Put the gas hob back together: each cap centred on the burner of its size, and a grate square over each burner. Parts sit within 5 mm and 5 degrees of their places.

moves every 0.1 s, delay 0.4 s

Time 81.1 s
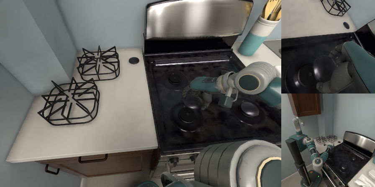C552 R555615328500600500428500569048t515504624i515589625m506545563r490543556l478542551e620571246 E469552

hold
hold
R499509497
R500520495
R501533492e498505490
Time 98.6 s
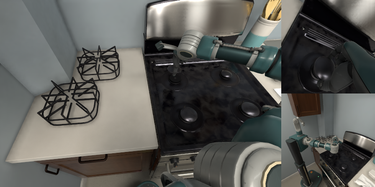C552 R545616379500600499515501599041t516509624i514586625m506545563r489543556l478542551e606556302 E469552

hold
hold
hold
R497509497
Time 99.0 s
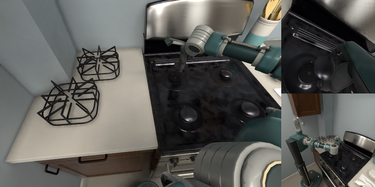C552 R551615383500600499515501599041t516509624i514586625m506545563r489543556l478542551e607557300 E469552

R494520496
R492532495
R492538494
R494533495
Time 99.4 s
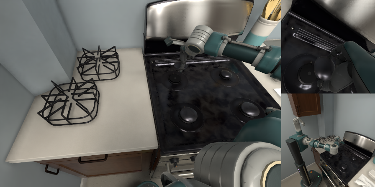C552 R551615383500600499515501599041t516509624i514586625m506545563r489543556l478542551e607557300 E469552

R498523496
R499511497
R500503498
hold
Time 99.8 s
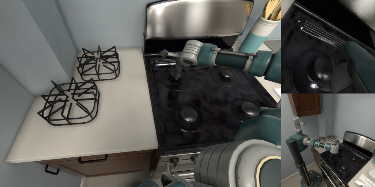C552 R548629381500600499515501599041t516509624i514586625m506545563r489543556l478542551e605557303 E469552

hold
R500501499
R500503499
R500504499
R499503499
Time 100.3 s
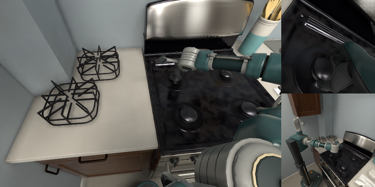C552 R548634381500600499515501599041t516509624i514586625m506545563r489543556l478542551e604557305 E469552

R499502499
Rt499509500i501491500
Rt500503500i501497500
Rt500499500i500501500
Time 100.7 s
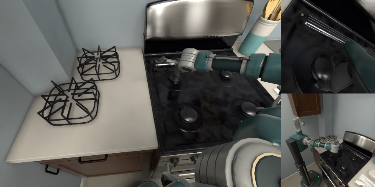C552 R548635381500600499515501599041t516509624i514586625m506545563r489543556l478542551e604557305 E469552

Ri500501500
Rt500499500i500502500
Rt500498500i500502500
Rt500494500i500506500m500500502r500499501l500499501
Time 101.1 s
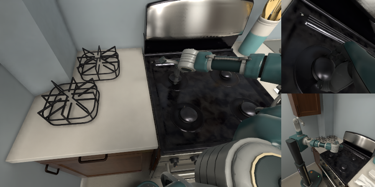C552 R548635382500600500515500599042t515508624i514586625m506545563r489543556l478542551e604557306 E469552

Rt500494500i501505500m500499505r500500503
Ri501503500m500500506r500499504l500498503
Rm500500506r501497504l501498506
Rm500500506r500498506l501499504
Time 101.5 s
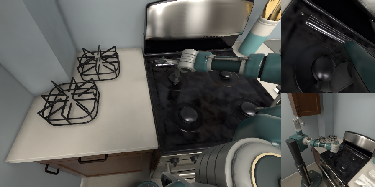C552 R548636381500600499515501599046t516506624i514589625m506545563r489543556l478542551e604557305 E469552

R500499499t499500500m500499505r500499505l501500503
Rl500500502
Rr500500502l501499502
Rl500500501
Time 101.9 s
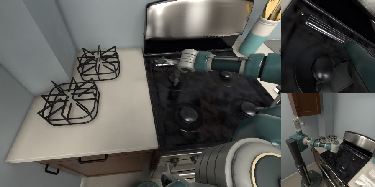C552 R548636381500600499515501599053t516501624i515593625m506544570r490540561l478540556e604557305 E469552

R499498499r500500501l501500501
R499491499l500500501
R500482499t500499500i500501500
R501467499
R500455498501499500500t500498500i500502500
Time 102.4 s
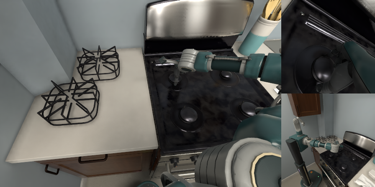C552 R548636381500600499515501599052t515501624i515593625m506543574r490540566l479539559e604557305 E469552

R493449495501498500500t500498500i500502500
R485452491500497499500t500498500
R469463486500497499500t500497500i500503500
R455477480500497500500i500502500
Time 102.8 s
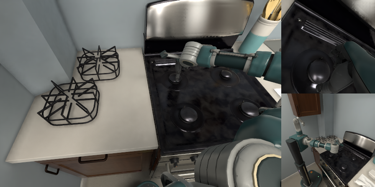C552 R548626382500600500515500599053t515500624i515594625m506543574r490540566l478539560e605557303 E469552

R448490476500497500500t500497500i500503500
R448497475500497500500
R449499474501497500500t500497500i500503500e477489525
R449498474501497500500e473488527
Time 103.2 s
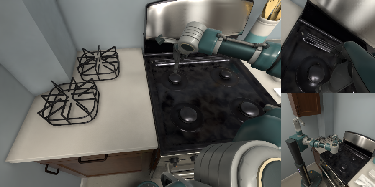C552 R539608378500600501511499599058t515497624i515597625m506543574r490540566l478539560e605556303 E469552

R448498474500497500500t500497500i500503500e467486529
R446499474500497500500e462488530
R446499475500496500500t501497499i501502499e460488528
R448500475500496500500i501503499
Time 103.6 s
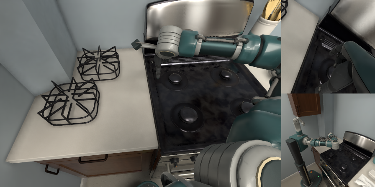C552 R519607367500600502506498600064t515493624i515601625m506543574r490540566l478539560e597552313 E469552

R450500475501497500500t500497499i500505498
R449499475501497500500i500505498
R448499475500497500500e449493519
R447500475500497500500e445493515
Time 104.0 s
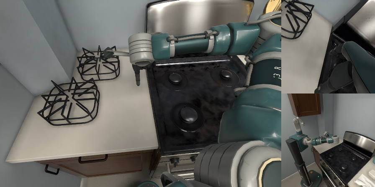C552 R497606357500600502501498600066t515491624i515601625m506543574r490540566l478539560e581546325 E469552

R447500474501497500500e443494511
R448500473501496501500e443498506
R448499475e446499503
R448500476500497500500e444502499
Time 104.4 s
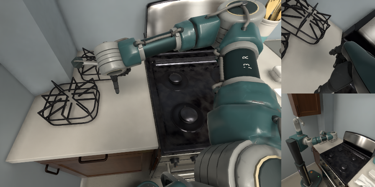C552 R476607346500600503497497600069t515488623i515601625m506543574r490540566l478539560e560544334 E469552

R448499477500497500500e445501495
R449500476500497500500e448502492
R451502477e450503489
R454505478
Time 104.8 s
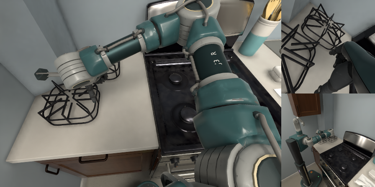C552 R454607336500600504493496600069t515488623i515601625m506543574r490540566l478539560e535542337 E469552

R466509484501500501500
R480512489
R493509495
hold
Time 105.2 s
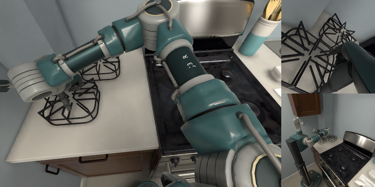C552 R433608327500600504490497599069t515488623i515601625m506543574r490540566l478539560e513542333 E469552

hold
hold
hold
hold
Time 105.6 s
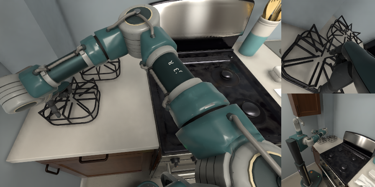C552 R426611323500600504490496599069t515488623i515601625m506543574r490540566l478539560e503546330 E469552

R499505497
R498510497
R499512497
R500512498
R500511498
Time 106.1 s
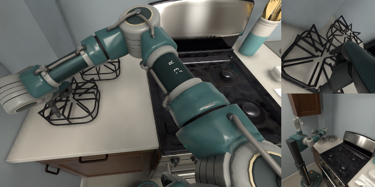C552 R426611323499600504490496599069t515488623i515601625m506543574r490540566l478539560e503546330 E469552

R500510498
R500507498
Ri500505498
R499501498
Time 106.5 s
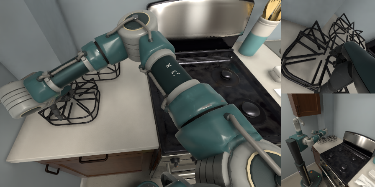C552 R426617322499600504490496599069t515488623i515601625m506543574r490540566l478539560e502549330 E469552

Rt500507501i500501500
Rt500513501i500499500
R500500499t500516501i500499500
R500500499t500513500i499500500
